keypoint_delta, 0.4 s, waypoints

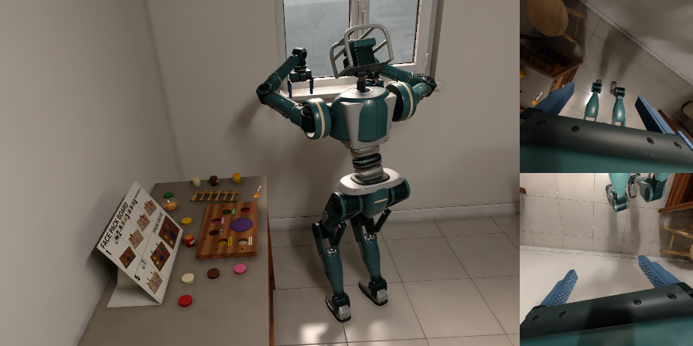R 534 743 2068, 0 100 0, -95 0 -31, 110. L 163 665 2090, 0 100 0, 95 0 31, 110. Base. Camera 1017, -4 47 88, 100 9 0

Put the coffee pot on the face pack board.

R500500500 L500500500 B507511618
